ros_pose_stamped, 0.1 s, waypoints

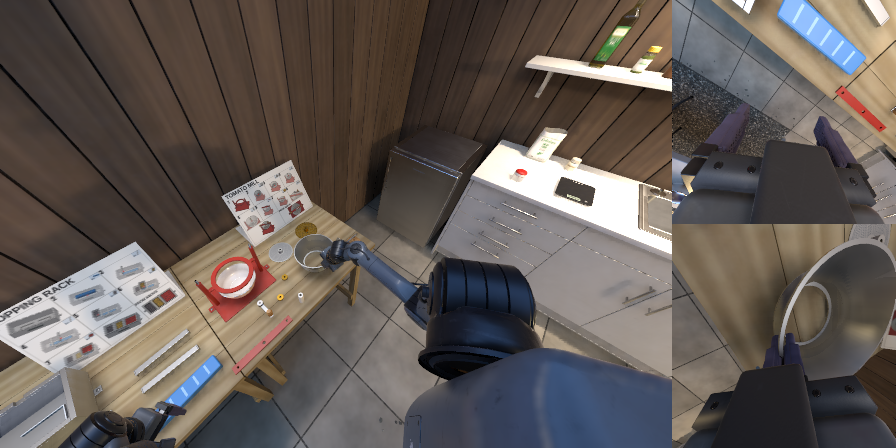R 377 -590 874, 35 -22 -91, 78 -48 41, 7. L 568 59 1025, 0 0 -100, 0 -100 0, 94. Base. Head -74 48. Camera 182 -76 1757, 19 -64 -74, -96 -28 0
right_pose: {position: {x: 0.3774, y: -0.5905, z: 0.8741}, orientation: {x: 0.853, y: 0.477, z: 0.103, w: 0.184}}
right_gripper: {position: 0.0071}
left_pose: {position: {x: 0.5684, y: 0.0594, z: 1.0251}, orientation: {x: -1.000, y: 0.000, z: 0.000, w: 0.000}}
left_gripper: {position: 0.0940}
base: {forward: 0.0000, left: 0.0000, turn_left: 0.000}
head: {pan: -1.289, tilt: 0.837}

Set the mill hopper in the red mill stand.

right_pose: {position: {x: 0.3776, y: -0.5914, z: 0.8761}, orientation: {x: 0.852, y: 0.480, z: 0.102, w: 0.183}}
right_gripper: {position: 0.0000}
left_pose: {position: {x: 0.5685, y: 0.0589, z: 1.0250}, orientation: {x: -1.000, y: 0.000, z: 0.000, w: 0.000}}
head: {pan: -1.287, tilt: 0.838}
